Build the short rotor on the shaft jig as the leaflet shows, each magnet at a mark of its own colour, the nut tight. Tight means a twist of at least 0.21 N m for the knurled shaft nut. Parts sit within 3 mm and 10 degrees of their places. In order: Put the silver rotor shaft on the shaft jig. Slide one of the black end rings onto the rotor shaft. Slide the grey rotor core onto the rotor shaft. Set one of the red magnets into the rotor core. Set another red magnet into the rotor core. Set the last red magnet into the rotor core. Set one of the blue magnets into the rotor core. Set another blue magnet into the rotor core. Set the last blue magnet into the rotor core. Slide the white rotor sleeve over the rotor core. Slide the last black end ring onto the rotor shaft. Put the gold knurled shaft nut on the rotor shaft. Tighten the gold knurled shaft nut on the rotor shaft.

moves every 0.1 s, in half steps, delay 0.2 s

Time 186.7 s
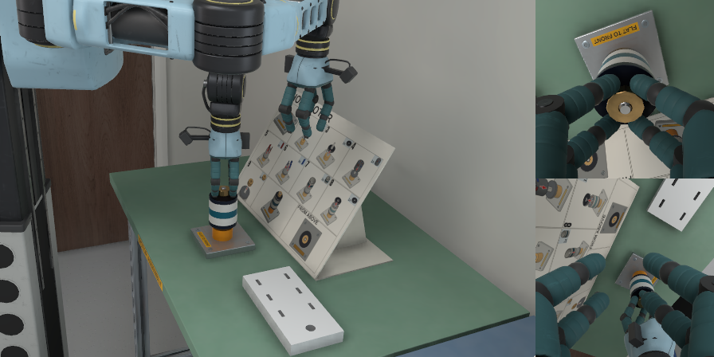C525 R524594513501600499440500420028t519478631i519522631m481522631r481479631e489540445 L485636530498600500491499600015t518516631i519485631m481485631r481515631e484544595

Li500499500m500499500r500501500
hold
hold
L498498500500454500500
L498498500500408500500e500504498
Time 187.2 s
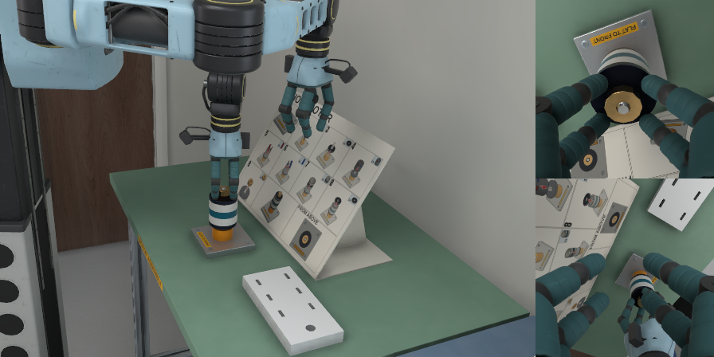C525 R524594513501600499440500420028t519478631i519522631m481522631r481479631e489540445 L485636530498600500491499600025t518520631i519479631m481480631r481521631e484544595

L498498500500374500500
L498498500500364500500
L496498500500362500500
L496500500500362500500
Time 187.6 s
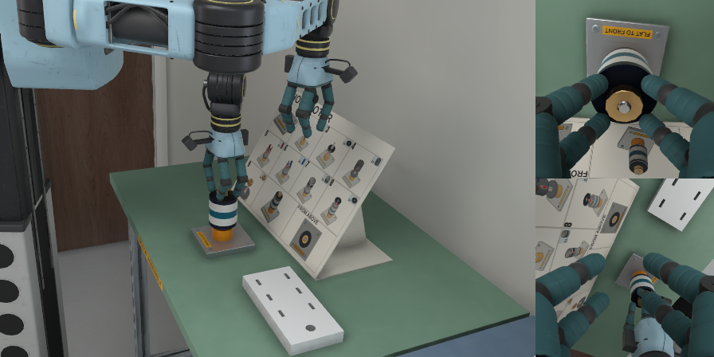C525 R524594513501600499440500420028t519478631i519522631m481522631r481479631e489539445 L484636529498600500434499575025t518520631i519479631m481480631r481520631e484545595

L496500500500362500500
L498500500500362500500
L498498500500362500500
L498500500500362500500
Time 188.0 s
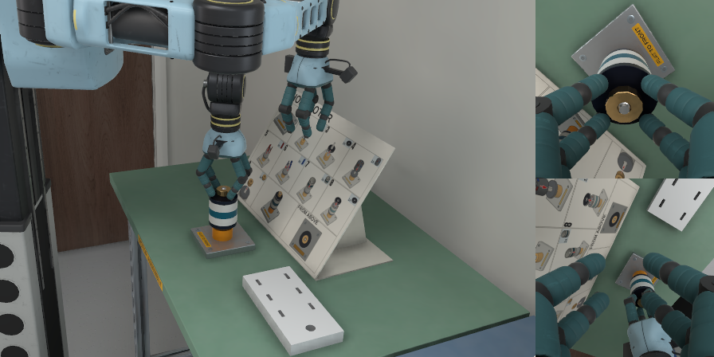C525 R524594513501600499440500420028t519478631i519522631m481522631r481479631e489539445 L484636528499600498400499502025t518520631i519479631m481480631r481520631e483548597

L498500500502362498500
L498500502502360500500
L498498500500360500500
L498498500500362500500
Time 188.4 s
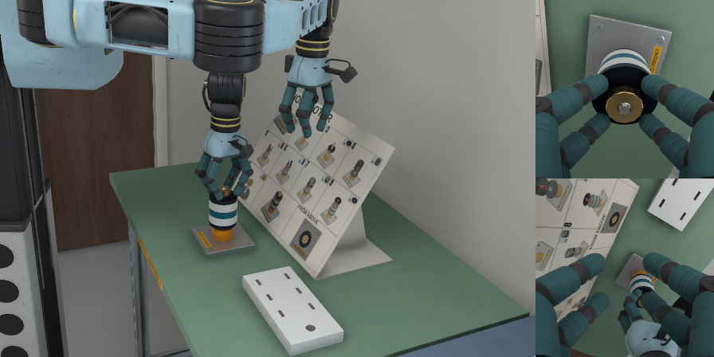C525 R524594513501600499440500420028t519478631i519522631m481522631r481479631e489539445 L484636527500600499432499427025t518520631i519479631m481480631r481520631e482552598

L498498500500362498500
L498500502502362498500
L498500500500362500500
L498500500500362500500
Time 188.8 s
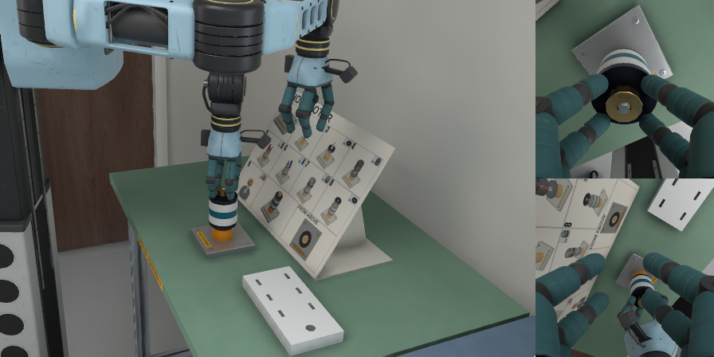C525 R524594513501600499440500420028t519478631i519522631m481522631r481479631e489539445 L486636526501600499508499400025t518520631i519479631m481480631r481520631e481556600

L496500500500362500500e493522505
L498500500500362500500
L498500500500362500500
L498500500500362500500
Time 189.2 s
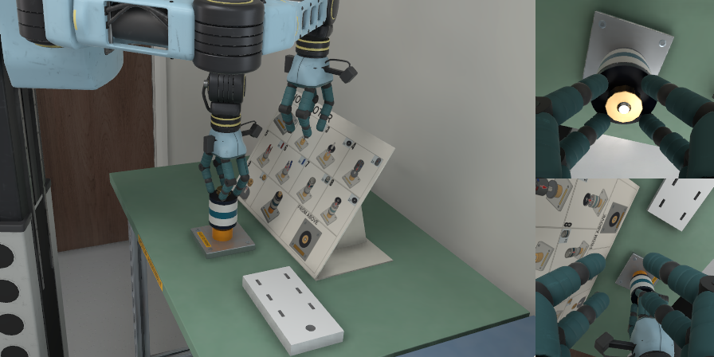C525 R524594513501600499440500420028t519478631i519522631m481522631r481479631e489540445 L487636527501600500579499439025t518520631i519479631m481480631r481520631e479561601

L498500502502362500500
L496500500502370500500
L498498500500408500500
L498500500500452500500
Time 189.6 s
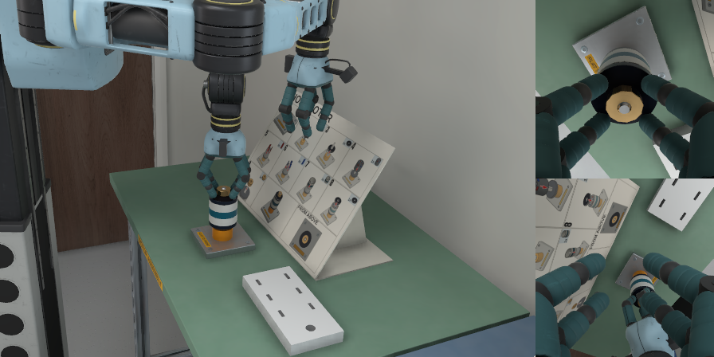C525 R524594513501600499440500420028t519478631i519522631m481522631r481479631e489540445 L487636529500600502599499517025t518520631i519479631m481480631r481520631e477566602

hold
Lt500494500i500505500m500506500r500495500
hold
Lt500494500
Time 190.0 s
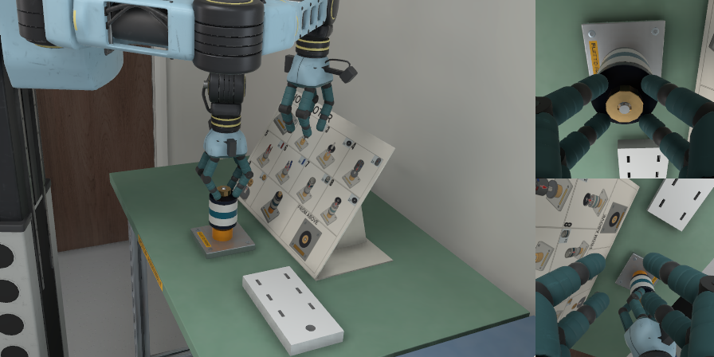C525 R524594513501600499440500420028t519478631i519522631m481522631r481479631e489540445 L487636529500600502593500537023t518519631i519480631m481481631r481520631e476568603

Lt500494500i500505500m500506500r500495500
Li500505500m500505500r500495500
hold
Lt500498499i500501500m500502499r500499500
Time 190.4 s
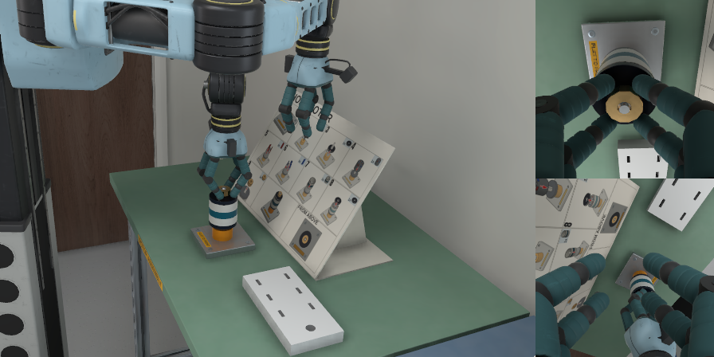C525 R524594513501600499440500420028t519478631i519522631m481522631r481479631e489540445 L487636529500600502593500537010t518512632i519486631m481488631r481514631e476568603

Lt500494498i500506498m500507497r500494498
L498498500500506500500t500491496i500510496m500511495r500490496
L498498500500538500500t500492497m500510496r500491496
L498498500500576500500i500507497r500494498
L498498500500604500500t500495498m500507497r500496498
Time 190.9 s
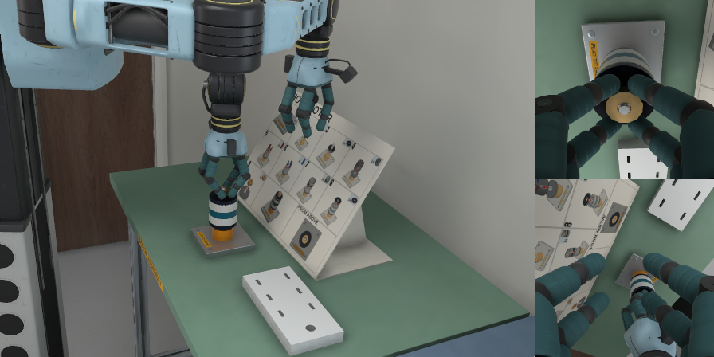C525 R524594513501600499440500420028t519478631i519522631m481522631r481479631e489540445 L487637529500600502594500535003t519509631i519490630m481491630r481509630e477567602

L498496500500616500500r500495498
L498496500500618500500
L498496502498618500500
L498496502498616500500
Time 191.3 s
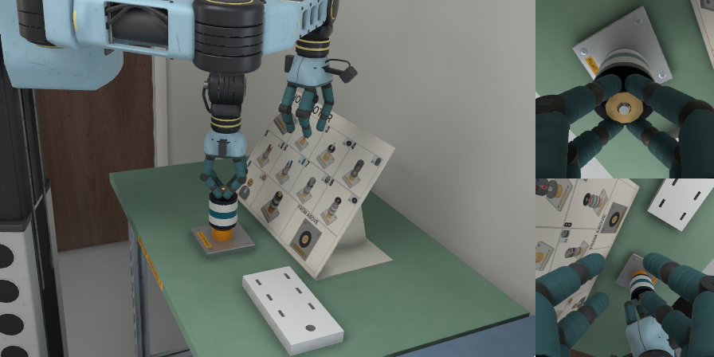C525 R524594513501600499440500420028t519478631i519522631m481522631r481479631e489540445 L487637528501600502597500476002t519508630i519490630m481492630r481509630e479563602

L498496502498616500500t499496499i500506498m500506498r500495498e511468495
L498496500500618498500r500496498
L498496502500618498500i500505498m500505498
L498496502500618500500t500497499i500504498m500504498r500497499
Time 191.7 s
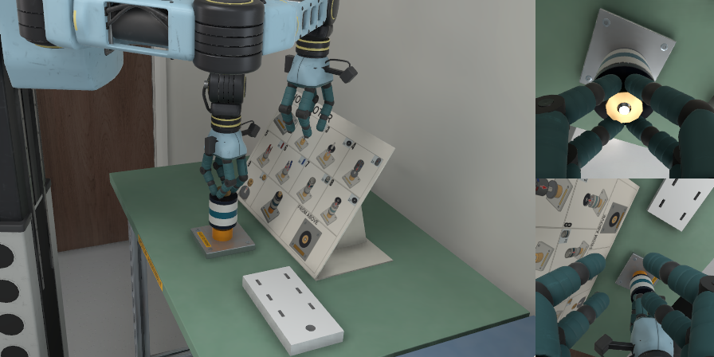C525 R524594513501600499440500420028t519478631i519522631m481522631r481479631e489540445 L487636527501600500558500419002t519508630i519490630m481492630r481509630e480558601

L498498502500610500500t500498499i500503499m500503499r500498499
L500498500500578500500t500503500i500498500m500498500r500503500
L498498500500540500500t499513501i500490501m500488501r500511501
Lt499517500i500484501m500481501r500517501
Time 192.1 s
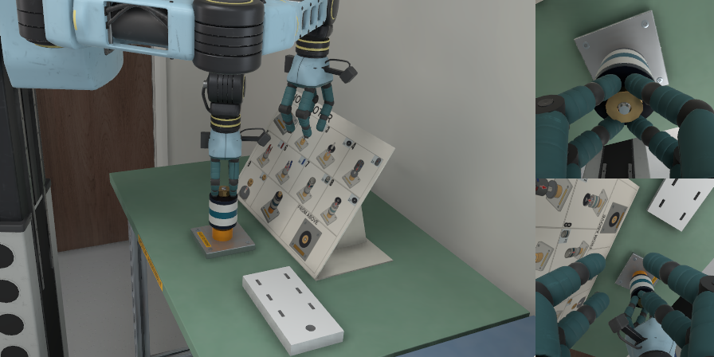C525 R524594513501600499440500420028t519478631i519522631m481522631r481479631e489540445 L486636526501600499493499400002t519508631i519489630m481492630r481510630e482555599

Lt499518500i500484500m500481500r500515501
Lt500510500i500490500r500510500
L498498502m500495500
hold
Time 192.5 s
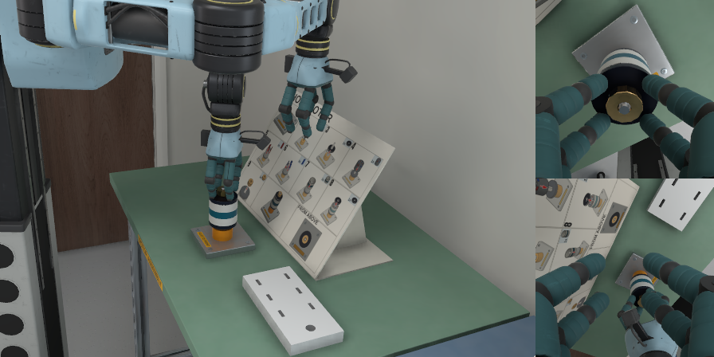C525 R524594513501600499440500420028t519478631i519522631m481522631r481479631e489540445 L485636526501600499483499401035t518526631i519475631m481475631r481525631e482555599

L496498500500498500500
L488500499500488500500
L478500499500476500500
L472498499500466500500
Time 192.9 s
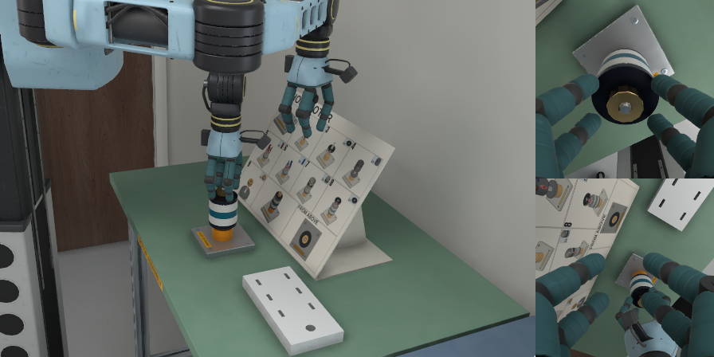C525 R524594513501600499440500420028t519478631i519522631m481522631r481479631e489540445 L485636526501600499484499401039t519528631i519472631m481472631r481528631e482555599

L472498501500466500500
L480498500500476500500
hold
L494498501500496500500
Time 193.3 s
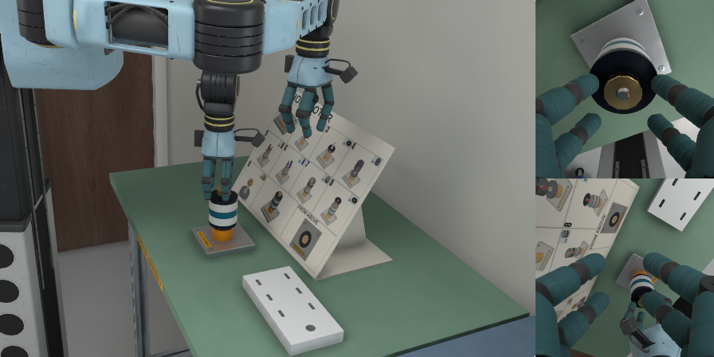C525 R524594513501600499440500420028t519478631i519522631m481522631r481479631e489540445 L482636526501600499502499400039t519528631i519472631m481472631r481528631e481556600

hold
hold
L500500500500490500500
L500500500500484500500t500493500i500506500m500506500r500494500
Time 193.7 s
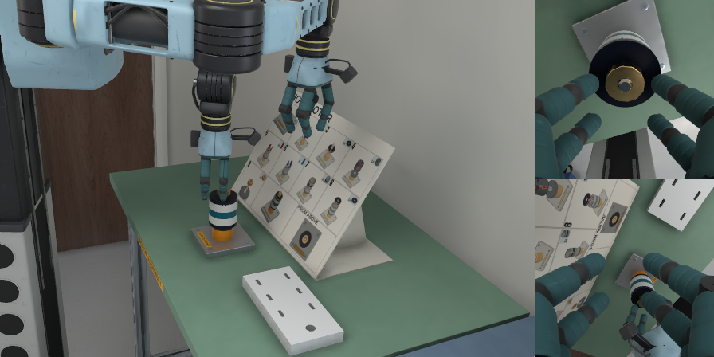C525 R524594513501600499440500420028t519478631i519522631m481522631r481479631e489540445 L481636526501600499506499400039t519528631i519472631m481472631r481528631e481556600

L500500500500484500500t500488500i500512500m500512500r500488500
Lm500512500
Lt500494498i500509497m500509497r500492498
Lt500487494i500520491m500518492r500483492
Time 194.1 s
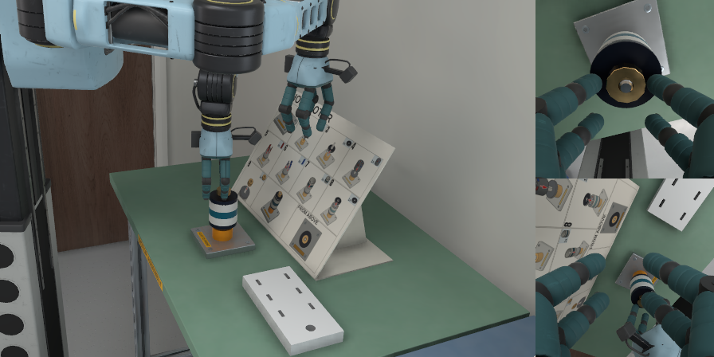C525 R524594513501600499440500420028t519478631i519522631m481522631r481479631e489540445 L481636526501600499513499401027t519521632i519479631m481479631r481521631e481557600

Lt500480490i500531484m500526485r500474486
L498500502500502500500i500529485m500522488r500478488
L498498504500516498500t500479490i500531483m500515491r500485491
L497498506500532498500t500479490i500532483m500515491r500485491
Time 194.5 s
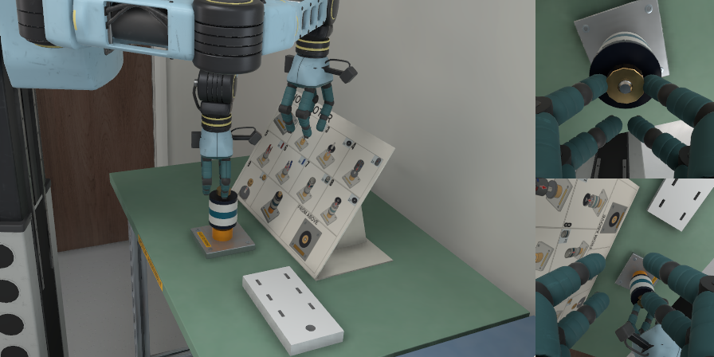C525 R524594513501600499440500420028t519478631i519522631m481522631r481479631e489540445 L481636526501600500514499401023t518520630i519481631m481495625r481506625e481557600

L499498506500542500500
L499498508500546500500
L499496508500548500500
L499496508498548500500
